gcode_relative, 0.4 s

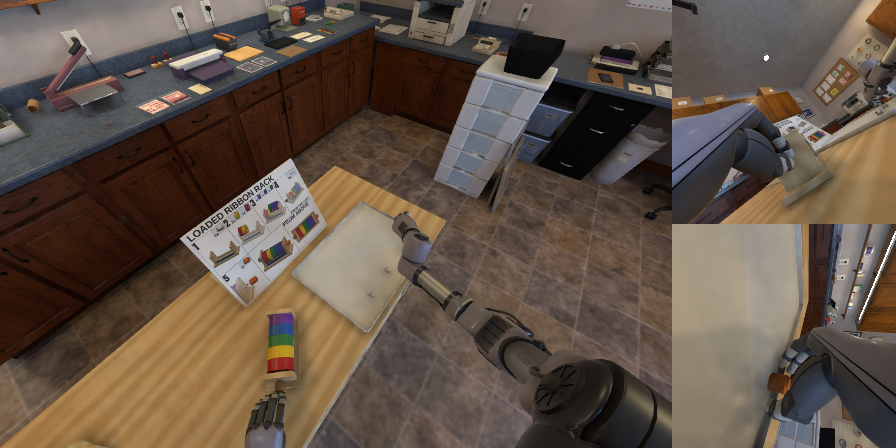R 460 -651 23, -2 -76 -65, 100 -3 0, 47, tips 15 16 124, 23 78 125, 5 78 125, -14 78 121, -35 79 109. L 335 24 60, 64 -56 -53, -40 35 -85, 0, tips 14 -41 124, 21 -51 125, 5 -49 125, -11 -51 122, -29 -52 110. Base. Head -42 52. Camera 216 -50 806, 46 -41 -79, -67 -74 0

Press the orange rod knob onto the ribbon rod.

T1 G91 G1 X-0.1 Y-0.1 Z-0.4 A0.0 B0.0 C0.0 S46.4
T2 G91 G1 X2.6 Y-1.2 Z0.9 A0.0 B0.0 C0.0 S0.4
